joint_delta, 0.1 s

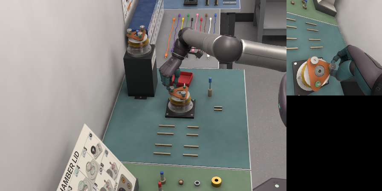R joints -23 69 -69 86 102 86 -115, 608 -51 124, 0 0 -100, 62 79 0, 7, tips 12 31 124, 19 62 126, 7 44 70, -10 42 62, -21 40 56. Torso joints 752. Base. Camera 308 1378 1180, 23 -77 -60, -97 -23 -8

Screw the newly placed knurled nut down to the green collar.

R500500500500500500500493t506505499i498495498m500500500r500500500l500500500 B500500500
